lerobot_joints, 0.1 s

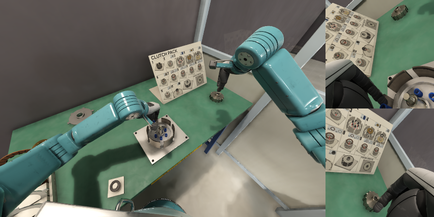R joints 69 30 -44 106 34 -106 54, 557 -190 248, 4 -1 -100, 98 -17 4, 9, tips 15 30 125, 15 63 126, 6 44 74. L joints 45 27 -50 122 27 -92 41, 451 80 109, 1 0 -100, -94 34 -1, 2, tips 15 -34 124, 16 -58 126, 6 -44 69. Torso joints 340. Base. Camera 135 7 545, 67 7 -74, 10 -100 0
{"right_j1.pos": 69.2, "right_j2.pos": 30.4, "right_j3.pos": -44.4, "right_j4.pos": 106.2, "right_j5.pos": 34.4, "right_j6.pos": -105.9, "right_j7.pos": 53.8, "right_grip.pos": 9, "right_thumb_x.pos": 14.8, "right_thumb_y.pos": 29.8, "right_thumb_z.pos": 124.7, "right_index_x.pos": 15.5, "right_index_y.pos": 63.3, "right_index_z.pos": 125.8, "right_middle_x.pos": 6.2, "right_middle_y.pos": 43.9, "right_middle_z.pos": 74.0, "left_j1.pos": 44.6, "left_j2.pos": 26.9, "left_j3.pos": -50.0, "left_j4.pos": 122.0, "left_j5.pos": 26.5, "left_j6.pos": -91.9, "left_j7.pos": 41.4, "left_grip.pos": 2, "left_thumb_x.pos": 15.3, "left_thumb_y.pos": -33.8, "left_thumb_z.pos": 124.1, "left_index_x.pos": 15.7, "left_index_y.pos": -57.8, "left_index_z.pos": 125.9, "left_middle_x.pos": 6.2, "left_middle_y.pos": -43.9, "left_middle_z.pos": 69.2, "t1.pos": 340.3, "forward.pos": 0.0, "left.pos": 0.0, "turn_left.pos": 0.0}

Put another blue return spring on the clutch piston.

{"right_j1.pos": 69.2, "right_j2.pos": 30.4, "right_j3.pos": -44.4, "right_j4.pos": 106.2, "right_j5.pos": 34.4, "right_j6.pos": -105.9, "right_j7.pos": 53.8, "right_grip.pos": 9, "right_thumb_x.pos": 14.7, "right_thumb_y.pos": 29.9, "right_thumb_z.pos": 124.7, "right_index_x.pos": 15.0, "right_index_y.pos": 63.4, "right_index_z.pos": 125.8, "right_middle_x.pos": 6.1, "right_middle_y.pos": 43.9, "right_middle_z.pos": 74.1, "left_j1.pos": 41.2, "left_j2.pos": 26.5, "left_j3.pos": -52.5, "left_j4.pos": 120.5, "left_j5.pos": 22.0, "left_j6.pos": -89.1, "left_j7.pos": 42.7, "left_grip.pos": 0, "left_thumb_x.pos": 15.9, "left_thumb_y.pos": -37.8, "left_thumb_z.pos": 123.0, "left_index_x.pos": 16.2, "left_index_y.pos": -54.0, "left_index_z.pos": 124.8, "left_middle_x.pos": 6.1, "left_middle_y.pos": -43.7, "left_middle_z.pos": 68.9, "t1.pos": 340.2, "forward.pos": 0.0, "left.pos": -0.2, "turn_left.pos": 0.0}
